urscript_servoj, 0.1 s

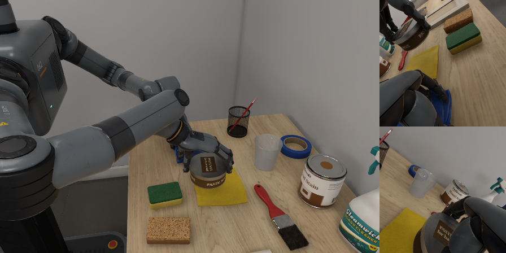R joints 54 82 -59 122 -137 61 -108, 538 -208 114, 15 -2 -99, 98 -9 15, 96, tips 16 -13 121, 29 105 124, 6 107 124, -18 102 122. L joints 34 33 -52 114 48 -72 3, 476 -18 25, -6 10 -99, -42 90 12, 25, tips 17 -18 123, 26 -75 125, 6 -44 74, -13 -41 65. Torso joints 730. Camera 392 -789 642, 14 82 -55, 99 -16 0
servoj([0.9353, 1.4330, -1.0323, 2.1307, -2.3922, 1.0688, -1.8885]) # right
rq_move(0) # right
set_thumb([0.016, -0.013, 0.121]) # right
set_index([0.029, 0.105, 0.124]) # right
set_middle([0.006, 0.107, 0.124]) # right
set_ring([-0.018, 0.102, 0.122]) # right
servoj([0.5907, 0.5819, -0.9044, 1.9830, 0.8321, -1.2562, 0.0525]) # left
rq_move(189) # left
set_thumb([0.017, -0.018, 0.123]) # left
set_index([0.026, -0.075, 0.125]) # left
set_middle([0.006, -0.044, 0.074]) # left
set_ring([-0.013, -0.041, 0.065]) # left
set_torso([0.730])

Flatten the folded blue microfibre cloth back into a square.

servoj([0.9364, 1.4339, -1.0314, 2.1317, -2.3907, 1.0704, -1.8895]) # right
rq_move(22) # right
set_thumb([0.016, 0.007, 0.125]) # right
set_index([0.027, 0.086, 0.128]) # right
set_middle([0.005, 0.099, 0.125]) # right
set_ring([-0.016, 0.094, 0.123]) # right
servoj([0.5977, 0.5682, -0.9132, 1.9710, 0.8240, -1.2554, 0.0585]) # left
rq_move(188) # left
set_thumb([0.017, -0.019, 0.123]) # left
set_index([0.026, -0.075, 0.126]) # left
set_middle([0.006, -0.044, 0.073]) # left
